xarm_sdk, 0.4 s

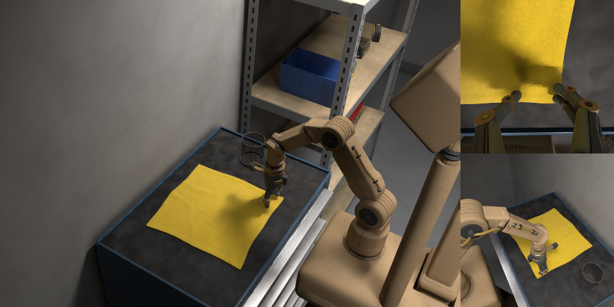R 381 -43 25, 1 -3 -100, 8 -100 3, 45, tips 0 -30 122, 10 29 123, -10 29 123. Camera -66 1009 1176, 38 -66 -65, -85 -53 4
arm.set_servo_cartesian([380.8, -43.3, 25.1, 178.1, -0.2, 4.6])
arm.set_gripper_position(364)
arm.move_thumb(0.0, -30.4, 122.2)
arm.move_index(9.7, 29.3, 123.3)
arm.move_middle(-9.7, 29.3, 123.3)

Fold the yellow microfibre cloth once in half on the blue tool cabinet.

arm.set_servo_cartesian([381.3, -43.3, 19.5, 178.1, -0.2, 4.7])
arm.set_gripper_position(366)
arm.move_thumb(0.0, -30.7, 122.2)
arm.move_index(9.7, 29.7, 123.3)
arm.move_middle(-9.7, 29.7, 123.3)
